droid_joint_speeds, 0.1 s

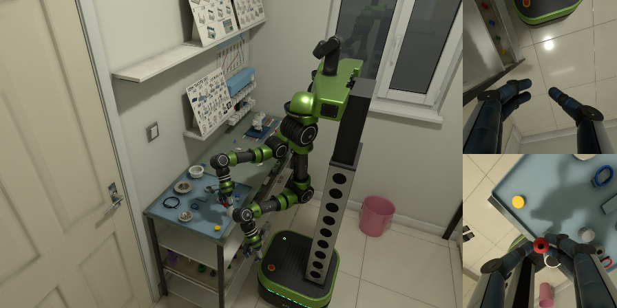R joints -57 43 59 38 -97 98, 372 341 902, 4 -2 -100, 82 -57 4, 16, tips 0 -17 146, 12 16 147, -12 16 146. L joints 58 -17 114 -41 -103 -86, 160 479 764, 0 0 -100, -94 35 0, 26, tips 0 22 146, 12 -21 146, -12 -21 146. Torso joints 607. Base. Camera -167 1356 1980, 37 -74 -56, -89 -45 0

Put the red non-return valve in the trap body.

[0.32, -0.65, 1.17, 0.18, -0.31, 0.35, 0.99, 0.000, 0.000, 0.000, 0.000, 0.000, 0.000, 0.000, 0.000, 0.000, -0.01, 0.00, 0.01, 0.00, -0.01, 0.01, 0.79, 0.000, 0.000, 0.000, 0.000, 0.000, 0.000, 0.000, 0.000, 0.000, 0.000, 0.000, 0.000, 0.00]
